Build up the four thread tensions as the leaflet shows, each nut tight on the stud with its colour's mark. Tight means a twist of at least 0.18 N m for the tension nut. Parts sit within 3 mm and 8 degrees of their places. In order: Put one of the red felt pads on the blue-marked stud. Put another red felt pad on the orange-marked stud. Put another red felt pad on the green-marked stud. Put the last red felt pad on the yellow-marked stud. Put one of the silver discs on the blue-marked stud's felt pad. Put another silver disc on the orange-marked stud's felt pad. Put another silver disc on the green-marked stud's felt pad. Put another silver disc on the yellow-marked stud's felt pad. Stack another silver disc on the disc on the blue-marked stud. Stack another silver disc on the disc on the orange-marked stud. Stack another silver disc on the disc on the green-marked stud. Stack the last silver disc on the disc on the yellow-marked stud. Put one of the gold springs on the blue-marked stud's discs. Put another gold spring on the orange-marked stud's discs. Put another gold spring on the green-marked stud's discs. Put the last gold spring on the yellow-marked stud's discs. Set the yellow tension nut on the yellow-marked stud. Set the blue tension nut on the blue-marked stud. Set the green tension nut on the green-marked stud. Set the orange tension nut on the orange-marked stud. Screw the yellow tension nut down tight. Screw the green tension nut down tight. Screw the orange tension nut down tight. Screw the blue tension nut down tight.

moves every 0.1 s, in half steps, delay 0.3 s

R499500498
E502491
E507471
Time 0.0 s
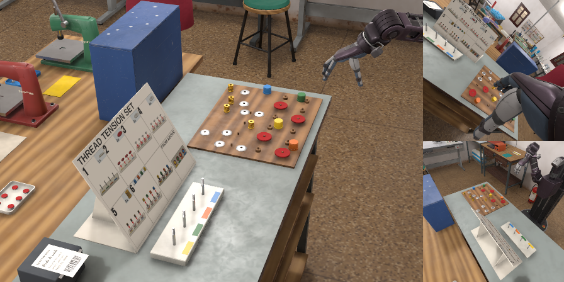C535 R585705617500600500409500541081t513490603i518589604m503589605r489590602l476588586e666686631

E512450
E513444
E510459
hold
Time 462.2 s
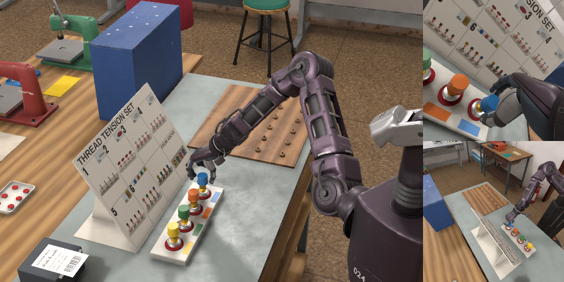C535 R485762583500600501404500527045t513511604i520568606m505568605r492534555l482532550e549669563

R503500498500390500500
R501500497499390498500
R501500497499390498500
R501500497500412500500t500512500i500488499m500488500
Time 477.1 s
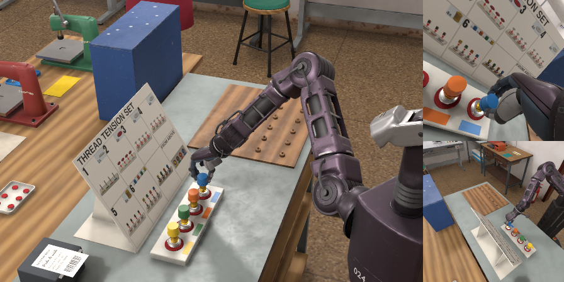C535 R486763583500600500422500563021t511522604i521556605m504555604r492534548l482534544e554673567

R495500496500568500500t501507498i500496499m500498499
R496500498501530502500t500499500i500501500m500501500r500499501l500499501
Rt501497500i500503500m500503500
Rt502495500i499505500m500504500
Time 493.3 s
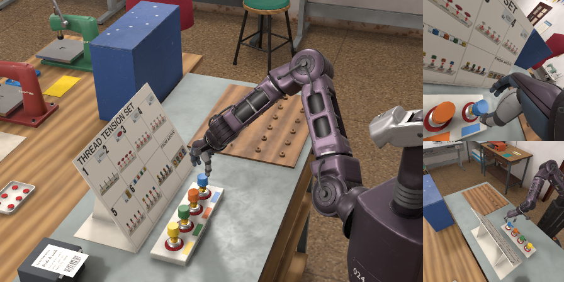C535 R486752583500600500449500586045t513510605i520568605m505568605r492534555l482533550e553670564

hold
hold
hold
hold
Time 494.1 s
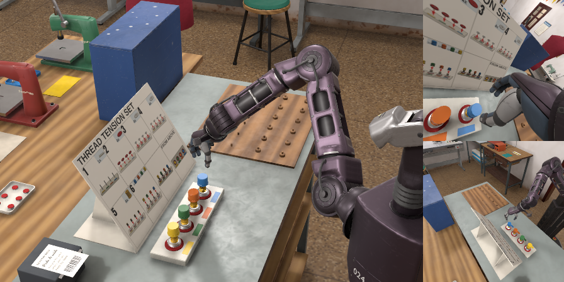C535 R486746583500600500448500586045t513511605i520568605m505568605r492534555l482533550e556666561

hold
hold
hold
hold
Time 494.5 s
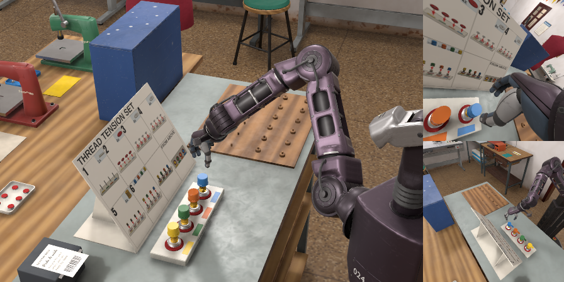C535 R486746583500600500448500586045t513511605i520568605m505568605r492534555l482533550e556666561

done
